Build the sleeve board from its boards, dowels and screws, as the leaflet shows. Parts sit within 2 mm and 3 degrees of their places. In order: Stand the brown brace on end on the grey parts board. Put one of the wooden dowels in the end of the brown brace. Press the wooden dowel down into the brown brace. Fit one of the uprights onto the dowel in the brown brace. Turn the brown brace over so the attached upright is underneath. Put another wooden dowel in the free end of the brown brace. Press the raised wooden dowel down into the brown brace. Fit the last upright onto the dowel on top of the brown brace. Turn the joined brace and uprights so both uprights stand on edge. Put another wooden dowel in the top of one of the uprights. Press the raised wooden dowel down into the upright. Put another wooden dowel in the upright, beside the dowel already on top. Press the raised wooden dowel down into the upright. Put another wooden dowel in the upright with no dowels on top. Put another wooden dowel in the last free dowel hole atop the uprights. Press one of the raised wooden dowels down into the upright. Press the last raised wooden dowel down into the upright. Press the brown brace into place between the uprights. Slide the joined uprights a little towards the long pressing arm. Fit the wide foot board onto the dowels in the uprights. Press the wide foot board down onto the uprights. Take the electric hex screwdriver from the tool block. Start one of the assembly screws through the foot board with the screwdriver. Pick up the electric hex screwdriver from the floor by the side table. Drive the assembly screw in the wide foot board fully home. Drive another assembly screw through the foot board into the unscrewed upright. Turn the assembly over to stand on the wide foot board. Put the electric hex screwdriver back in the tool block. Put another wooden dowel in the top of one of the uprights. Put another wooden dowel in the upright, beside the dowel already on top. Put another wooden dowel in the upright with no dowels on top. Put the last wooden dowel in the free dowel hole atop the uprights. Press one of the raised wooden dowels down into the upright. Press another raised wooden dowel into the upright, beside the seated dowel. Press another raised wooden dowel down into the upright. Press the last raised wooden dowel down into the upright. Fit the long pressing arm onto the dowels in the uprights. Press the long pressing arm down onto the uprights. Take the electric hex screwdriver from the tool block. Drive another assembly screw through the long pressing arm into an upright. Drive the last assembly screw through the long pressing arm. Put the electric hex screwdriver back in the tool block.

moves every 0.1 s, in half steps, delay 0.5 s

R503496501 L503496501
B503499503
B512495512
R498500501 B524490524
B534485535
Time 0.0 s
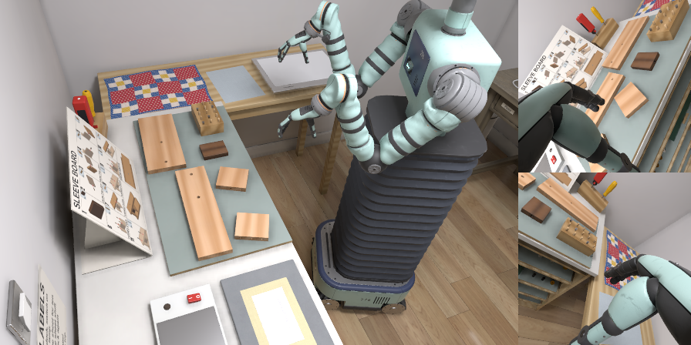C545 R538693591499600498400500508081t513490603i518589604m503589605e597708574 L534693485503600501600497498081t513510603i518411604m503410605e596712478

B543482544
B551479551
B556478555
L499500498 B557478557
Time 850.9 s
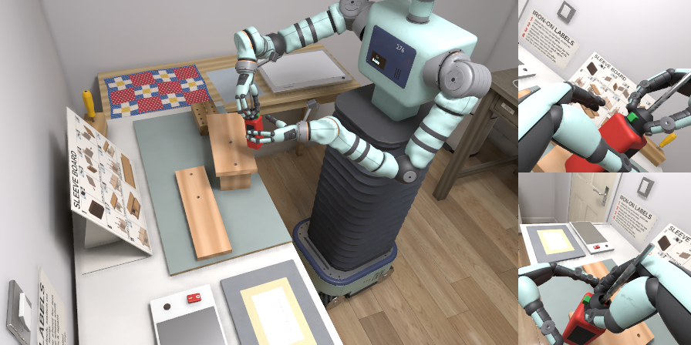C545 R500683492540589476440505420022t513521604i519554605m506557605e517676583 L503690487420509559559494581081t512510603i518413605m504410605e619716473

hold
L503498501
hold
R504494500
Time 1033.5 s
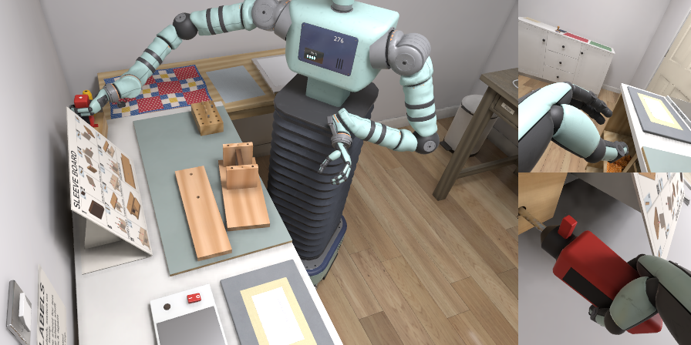C545 R352705522401512492507494400015t513528601i520569609m503543601e440666594 L560716465429542443435494576036t513485605i518436606m504436605e646715507

hold
R505496504499500498500
R504498502
R504500502
R504502502
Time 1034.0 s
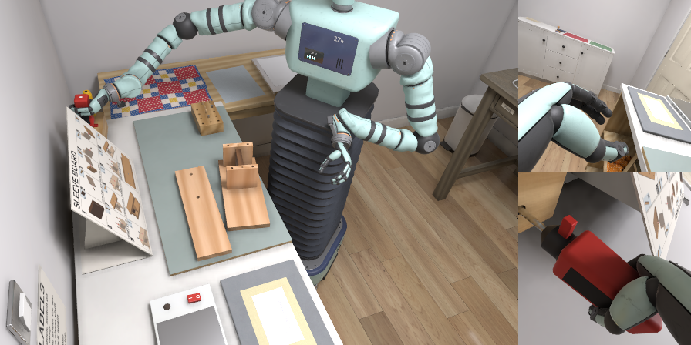C545 R352705522401512492507493400015t513528601i520569609m503543601e440666595 L560716465429542443435494576036t513485605i518436606m504436605e646715507

R503502501t507536480i498479497m501493497
R503502501
R502502503
R504500502
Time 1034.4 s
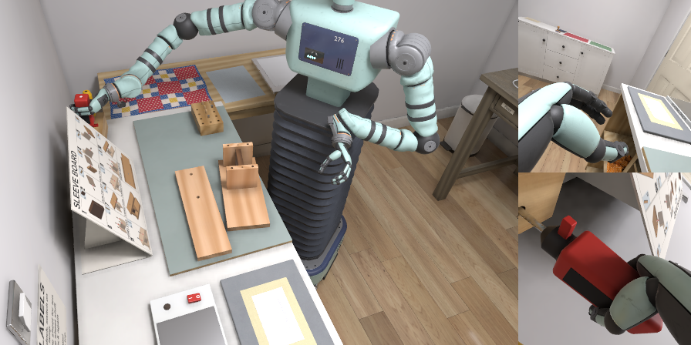C545 R352706522401513492507492401015t512528601i519569609m503543601e440667595 L561716465429542443435494576036t513485605i518436606m504436605e646715507

R505500501
R505502501
R505504501
R503494501
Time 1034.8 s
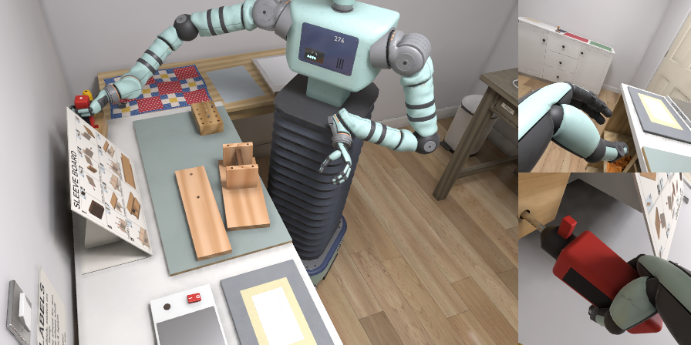C545 R352707522401513492507492401016t513528601i519569609m504543602e440668594 L560717465429542443435494576036t513485605i518436606m504436605e646715507

R503494501
R503496501500500500500
Ri498478497m500492495
hold
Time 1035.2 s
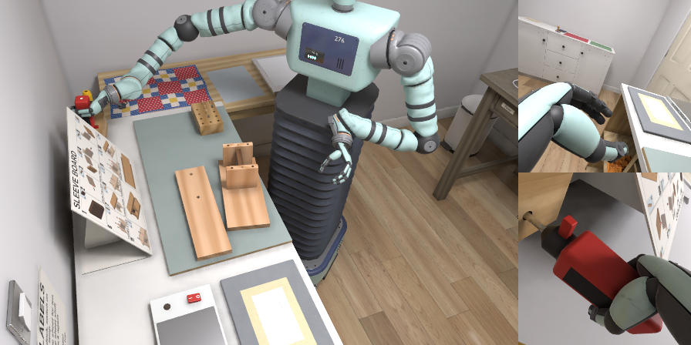C545 R352707522401513492507492401016t513528601i519569609m504543602e440668594 L561716465429542443435494576036t513485605i518436606m504436605e646715507

hold
R505494501501500502500t504520493i500489500m501497499
Rt501500500i501500500m501500501
Rt500499500i501501500m501501501
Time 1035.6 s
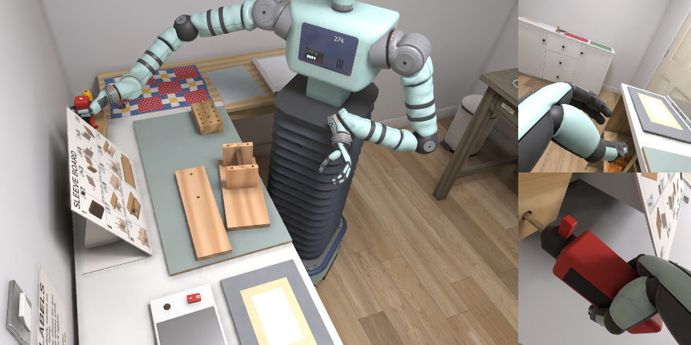C545 R352707522401513492507492401016t513528601i519569609m504543602e440668594 L560716465429542443435494576036t513485605i518436606m504436605e646715507

Rt500499500i501501500m500501500
Rt500500499m500502500
Rt500498500i500501500m500503500
Rt500483502i499510498m500517501
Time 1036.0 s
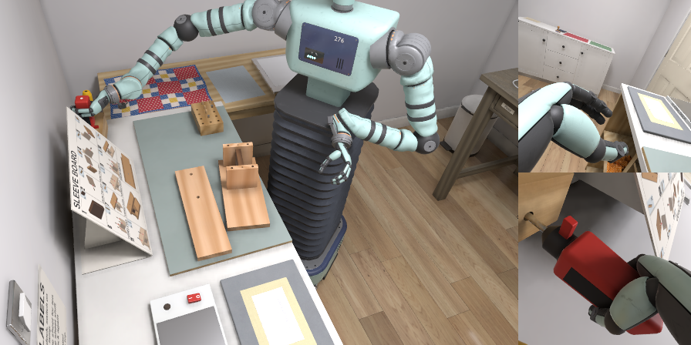C545 R352707522401512492507493400018t513526602i518569609m503543602e440668594 L560716465429542443435494576036t513485605i518436606m504436605e646715507

Rt500473502i499516496m501533501
Rt500466500i498519495m501538501
Rt500481500i499513496m501526501
Rt500493500i500506498m500511501
Rt500502501
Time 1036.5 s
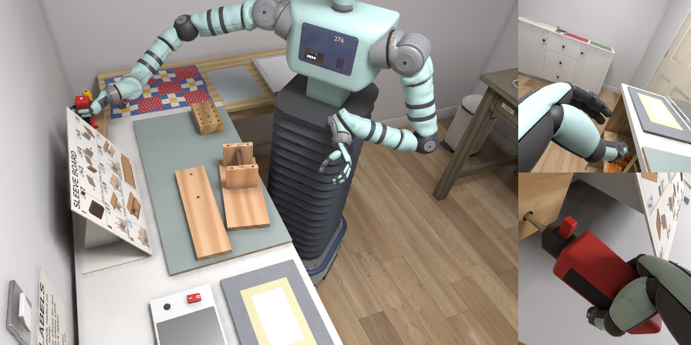C545 R352707522401512492507493401024t513523602i519572608m503547603e440668594 L561716465429542443435494576036t513485605i518436606m504436605e646715507

hold
R503496501
hold
hold
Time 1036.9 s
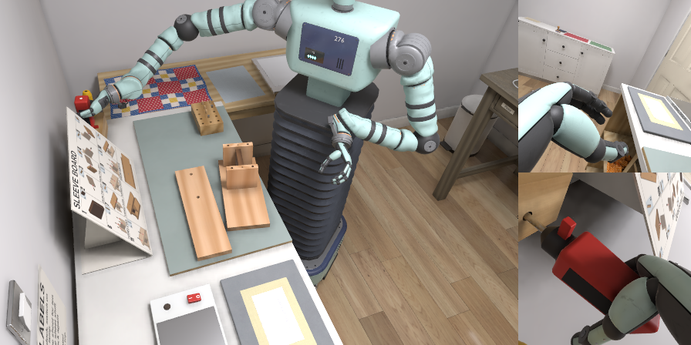C545 R352707522401512492507493400081t513492604i517589604m504585605e440668594 L561716465429542443435494576036t513485605i518436606m504436605e646715507

hold
hold
R507496500
R512496500
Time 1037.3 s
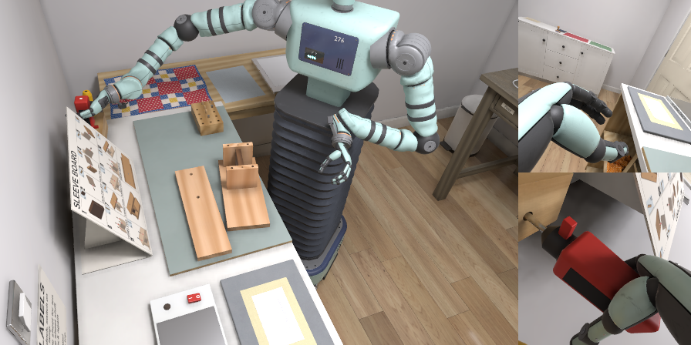C545 R352707522401512492507493400080t513494605i518589604m503585605e440668594 L561716465429542443435494576036t513485605i518436606m504436605e646715507

R517492502
R530490503
R542488505
R554486505
R563484505499498498500i500499501
R569478506500498496500i500497501
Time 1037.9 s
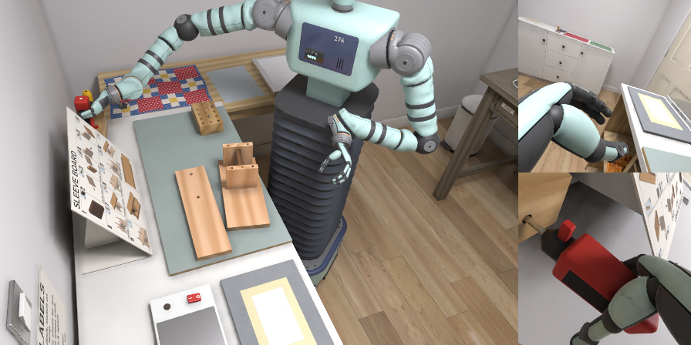C545 R354707522401512492507493400080t513494605i518589604m503585605e440667596 L561716465429542443435494576036t513485605i518436606m504436605e646715507

R571470510503498489500i500496501
R568468513504498479500
R560472516505496474500
R554478517504496472500
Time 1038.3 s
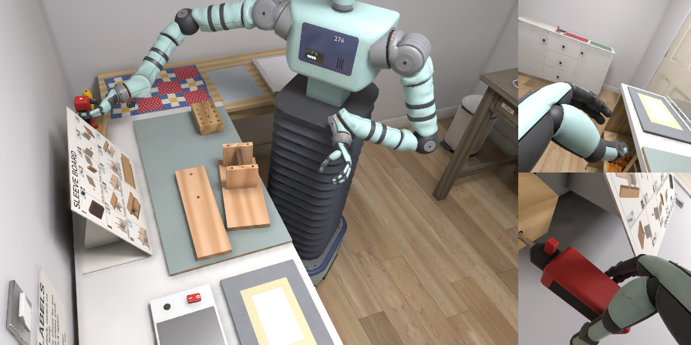C545 R364705523401513492507493401080t513494605i518589604m503585606e441663603 L561716465429542443435494576036t513485605i518436606m504436605e646715507

R547488517504496472500i500503499
R541496515506496471500
R540500513505496469500
R539500512505496469500
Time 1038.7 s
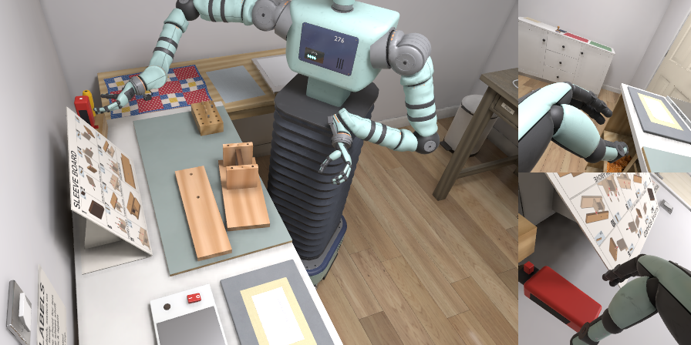C545 R378700526403525491508494400077t513494605i518582606m503585606e441649611 L561716465429542443435494576036t513485605i518436606m504436605e646715507

R538500510506496471500
R537500508506498471500
R536500509505498469500
R536502509505496469500
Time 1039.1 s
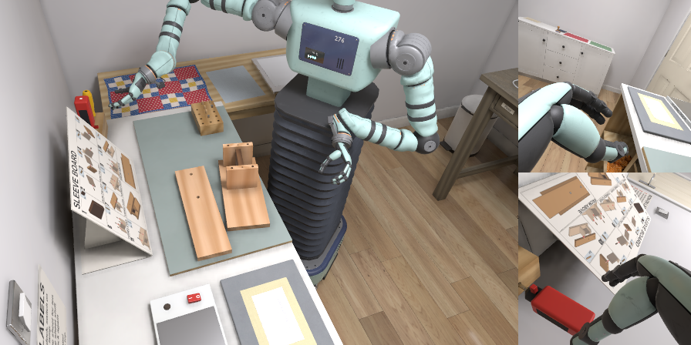C545 R389700529413548490510496401076t513494605i518581607m503585606e443638614 L561716465429542443435494576036t513485605i518436606m504436605e646715507

R537504504506496471500
R539506496506496471500
R540508488506496471500
R538510482505498469500
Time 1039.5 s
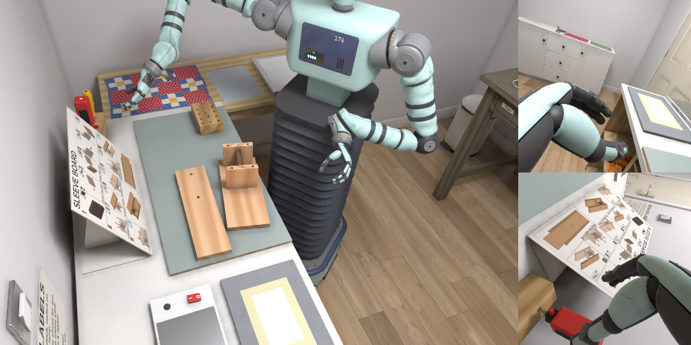C545 R396702531424564490511498401077t513494605i518581607m503585606e445630615 L561716465429542443435494576036t513485605i518436606m504436605e646715507

R539512479505498469500
R539512479506496471500
R538512478506496471500
R538512478505496469500
